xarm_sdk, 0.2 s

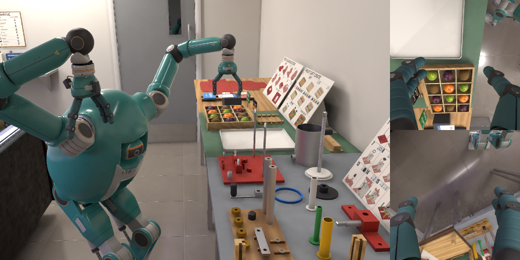R 288 -350 307, 0 0 -100, 0 100 0, 126, tips 0 -75 146, 12 74 147, -12 74 147. L 338 495 228, -1 0 -100, -89 -46 1, 99, tips 0 59 146, 12 -57 147, -12 -58 147. Base. Camera 1023 -1050 629, -46 82 -33, 88 48 -2
right.set_servo_cartesian([287.8, -350.3, 307.2, 180.0, 0.0, -180.0])
right.set_gripper_position(850)
right.move_thumb(0.0, -74.9, 145.6)
right.move_index(11.5, 73.6, 146.7)
right.move_middle(-11.5, 73.6, 146.7)
left.set_servo_cartesian([337.5, 494.8, 228.3, 179.6, -0.1, -62.8])
left.set_gripper_position(669)
left.move_thumb(0.0, 58.7, 145.9)
left.move_index(11.5, -57.5, 146.9)
left.move_middle(-11.5, -57.6, 146.8)
base.move(0.0, 0.0, 0.0)

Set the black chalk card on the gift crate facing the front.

right.set_servo_cartesian([287.7, -350.4, 307.4, 180.0, 0.0, -180.0])
left.set_servo_cartesian([338.0, 495.0, 229.0, 179.6, -0.1, -62.8])
left.set_gripper_position(670)
left.move_thumb(0.0, 59.0, 145.9)
left.move_index(11.5, -57.8, 146.8)
left.move_middle(-11.5, -57.7, 146.9)
